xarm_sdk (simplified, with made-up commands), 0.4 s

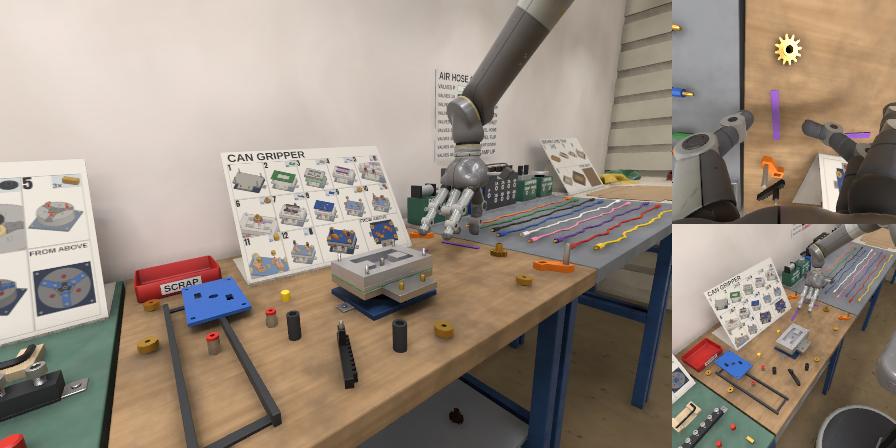R 627 -292 46, -2 5 -100, -15 99 5, 64, tips 0 -54 176, 30 124 157, 0 33 161, -30 125 157. Base. Camera 153 340 241, 85 -48 -22, -50 -86 -6
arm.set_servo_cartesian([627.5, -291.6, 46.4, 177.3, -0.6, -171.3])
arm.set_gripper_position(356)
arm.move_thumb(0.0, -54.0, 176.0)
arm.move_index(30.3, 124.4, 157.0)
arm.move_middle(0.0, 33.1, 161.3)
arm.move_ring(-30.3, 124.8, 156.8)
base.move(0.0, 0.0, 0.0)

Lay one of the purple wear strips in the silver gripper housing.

arm.set_servo_cartesian([630.5, -302.6, 38.6, 177.6, 0.0, -168.2])
arm.set_gripper_position(203)
arm.move_thumb(0.0, -34.5, 158.4)
arm.move_index(30.3, 124.5, 156.9)
arm.move_middle(0.0, 22.7, 160.2)
arm.move_ring(-30.3, 125.1, 156.5)
